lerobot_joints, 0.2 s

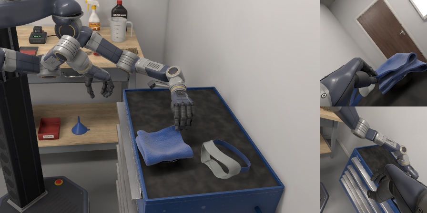R joints -80 68 60 109 -34 -115 -67, 366 82 128, 0 0 -100, 34 94 0, 29, tips 15 25 125, 21 68 125, 4 69 125, -12 69 121, -27 70 109. L joints 39 60 -60 59 110 -45 -64, 690 152 83, 40 -47 -79, -52 59 -62, 0, tips 15 -43 125, 23 -53 127, 4 -43 123, -13 -47 122, -28 -49 109. Torso joints 626. Camera 1102 -682 740, -43 73 -53, 83 55 8
{"right_j1.pos": -80.2, "right_j2.pos": 68.0, "right_j3.pos": 60.3, "right_j4.pos": 108.6, "right_j5.pos": -33.7, "right_j6.pos": -115.2, "right_j7.pos": -66.6, "right_grip.pos": 30, "right_thumb_x.pos": 14.7, "right_thumb_y.pos": 24.9, "right_thumb_z.pos": 124.7, "right_index_x.pos": 21.1, "right_index_y.pos": 68.2, "right_index_z.pos": 125.1, "right_middle_x.pos": 3.7, "right_middle_y.pos": 68.8, "right_middle_z.pos": 125.3, "right_ring_x.pos": -12.4, "right_ring_y.pos": 68.6, "right_ring_z.pos": 121.4, "right_little_x.pos": -27.5, "right_little_y.pos": 70.5, "right_little_z.pos": 109.0, "left_j1.pos": 39.4, "left_j2.pos": 60.1, "left_j3.pos": -59.7, "left_j4.pos": 59.1, "left_j5.pos": 110.3, "left_j6.pos": -45.4, "left_j7.pos": -64.1, "left_grip.pos": 0, "left_thumb_x.pos": 15.0, "left_thumb_y.pos": -43.1, "left_thumb_z.pos": 125.5, "left_index_x.pos": 22.5, "left_index_y.pos": -53.3, "left_index_z.pos": 126.6, "left_middle_x.pos": 4.3, "left_middle_y.pos": -42.6, "left_middle_z.pos": 123.4, "left_ring_x.pos": -12.9, "left_ring_y.pos": -47.1, "left_ring_z.pos": 121.8, "left_little_x.pos": -27.9, "left_little_y.pos": -49.0, "left_little_z.pos": 109.3, "t1.pos": 626.1}

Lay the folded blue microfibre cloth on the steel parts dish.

{"right_j1.pos": -80.2, "right_j2.pos": 68.0, "right_j3.pos": 60.2, "right_j4.pos": 108.6, "right_j5.pos": -33.7, "right_j6.pos": -115.2, "right_j7.pos": -66.6, "right_grip.pos": 30, "right_thumb_x.pos": 15.0, "right_thumb_y.pos": 24.2, "right_thumb_z.pos": 124.3, "right_index_x.pos": 21.1, "right_index_y.pos": 68.8, "right_index_z.pos": 125.0, "right_middle_x.pos": 3.6, "right_middle_y.pos": 69.1, "right_middle_z.pos": 125.3, "right_ring_x.pos": -12.2, "right_ring_y.pos": 68.8, "right_ring_z.pos": 121.1, "right_little_x.pos": -27.6, "right_little_y.pos": 70.9, "right_little_z.pos": 109.1, "left_j1.pos": 40.1, "left_j2.pos": 60.5, "left_j3.pos": -59.7, "left_j4.pos": 59.8, "left_j5.pos": 110.0, "left_j6.pos": -45.9, "left_j7.pos": -63.4, "left_grip.pos": 0, "left_thumb_x.pos": 20.6, "left_thumb_y.pos": -85.5, "left_thumb_z.pos": 102.1, "left_index_x.pos": 17.9, "left_index_y.pos": -26.4, "left_index_z.pos": 113.5, "left_middle_x.pos": 5.1, "left_middle_y.pos": -35.7, "left_middle_z.pos": 119.6, "left_ring_x.pos": -12.9, "left_ring_y.pos": -47.1, "left_ring_z.pos": 121.8, "left_little_x.pos": -27.9, "left_little_y.pos": -49.0, "left_little_z.pos": 109.3, "t1.pos": 626.1}
